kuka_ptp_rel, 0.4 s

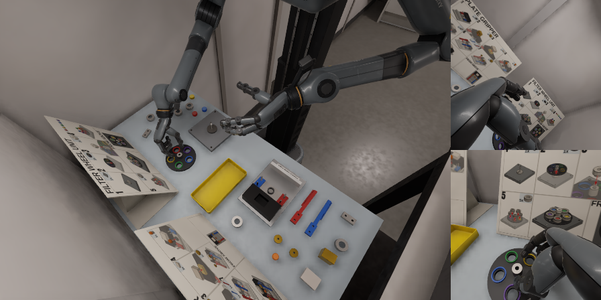R joints 28 10 -35 56 41 -33 30, 622 -20 928, -12 54 -84, 99 6 -11, 21, tips 17 20 123, 26 72 125, 6 44 75, -13 40 67. L joints -28 49 -18 131 -2 -9 136, 471 181 1230, 44 -89 -9, -84 -45 29, 96, tips 17 13 122, 29 -106 124, 6 -107 125, -18 -107 121. Torso joints 930. Camera 718 485 1643, -29 -44 -85, -77 64 -6

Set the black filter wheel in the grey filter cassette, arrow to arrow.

R: PTP_REL {A1 0.26, A2 -0.36, A3 -0.15, A4 -0.81, A5 0.06, A6 0.43, A7 -0.11}
L: PTP_REL {A1 0.02, A2 0.07, A3 0.05, A4 -0.09, A5 0.09, A6 0.10, A7 0.04}
